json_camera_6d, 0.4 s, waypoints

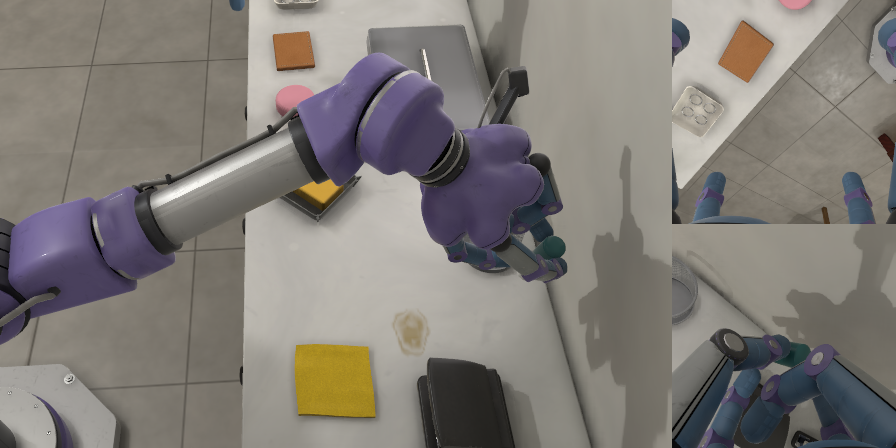R 225 13 780, 68 40 61, 6 80 -60, 19, tips 0 -5 176, -26 0 114, 0 33 185, -47 0 179. L -140 -409 1088, 0 60 80, -2 80 -60, 195, tips 0 110 179, 110 0 179, 0 -110 179, -110 0 179. Camera 1650, 0 -60 -80
{"right": {"position": [0.225, 0.013, 0.780], "rotation": [0.727, -0.447, -0.522, 0.061, 0.798, -0.599], "gripper": 0.019, "thumb": [0.000, -0.005, 0.176], "index": [-0.026, 0.000, 0.114], "middle": [0.000, 0.033, 0.185], "ring": [-0.047, 0.000, 0.179]}, "left": {"position": [-0.140, -0.409, 1.088], "rotation": [1.000, 0.011, -0.011, -0.016, 0.802, -0.597], "gripper": 0.195, "thumb": [0.000, 0.110, 0.179], "index": [0.110, 0.000, 0.179], "middle": [0.000, -0.110, 0.179], "ring": [-0.110, 0.000, 0.179]}}

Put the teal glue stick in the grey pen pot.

{"right": {"position": [0.211, -0.097, 0.857], "rotation": [0.727, -0.447, -0.522, 0.060, 0.798, -0.599], "gripper": 0.004, "thumb": [0.000, 0.001, 0.172], "index": [-0.026, 0.000, 0.113], "middle": [0.000, 0.023, 0.181], "ring": [-0.048, 0.000, 0.179]}, "left": {"position": [-0.140, -0.409, 1.088], "rotation": [1.000, 0.011, -0.012, -0.016, 0.802, -0.598], "gripper": 0.195, "thumb": [0.000, 0.110, 0.179], "index": [0.110, 0.000, 0.179], "middle": [0.000, -0.110, 0.179], "ring": [-0.110, 0.000, 0.179]}}
